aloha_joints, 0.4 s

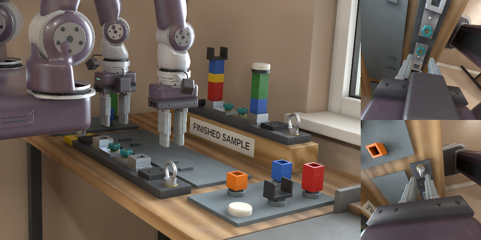R joints 7 8 32 128 0 12 88, 300 -219 122, 0 0 -100, -100 8 0, 24. L joints -30 11 37 116 0 17 -56, 305 49 110, 0 0 -100, -100 -7 0, 43. Torso joints 702. Base. Camera -398 -1258 448, 56 80 -22, 83 -56 4
[-0.521, 0.191, 0.639, 2.019, -0.008, 0.296, -0.973, 0.46, 0.123, 0.133, 0.562, 2.232, 0.002, 0.211, 1.530, 0.26, 0.702, 0.000, 0.000, 0.000]

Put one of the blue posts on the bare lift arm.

[-0.523, 0.200, 0.647, 2.012, -0.007, 0.285, -0.971, 0.46, 0.125, 0.146, 0.568, 2.230, 0.001, 0.195, 1.530, 0.26, 0.734, 0.000, 0.000, 0.000]
